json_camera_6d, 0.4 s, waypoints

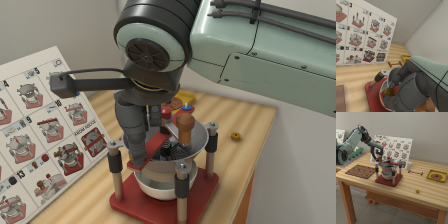R -53 61 485, 1 87 50, -23 -48 85, 10, tips 20 36 148, 21 75 149, 9 54 76, -14 51 67. Base. Camera 482, -2 -87 -50
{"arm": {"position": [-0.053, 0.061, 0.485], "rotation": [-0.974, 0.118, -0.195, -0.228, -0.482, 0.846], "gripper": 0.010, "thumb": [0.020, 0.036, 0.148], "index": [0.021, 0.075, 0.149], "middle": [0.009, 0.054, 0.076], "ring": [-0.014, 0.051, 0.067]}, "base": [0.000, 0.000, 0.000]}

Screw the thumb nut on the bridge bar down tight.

{"arm": {"position": [-0.053, 0.063, 0.485], "rotation": [-0.928, -0.169, 0.333, 0.373, -0.466, 0.803], "gripper": 0.000, "thumb": [0.023, 0.048, 0.145], "index": [0.023, 0.062, 0.145], "middle": [0.008, 0.054, 0.076], "ring": [-0.014, 0.051, 0.067]}, "base": [0.000, 0.000, 0.000]}
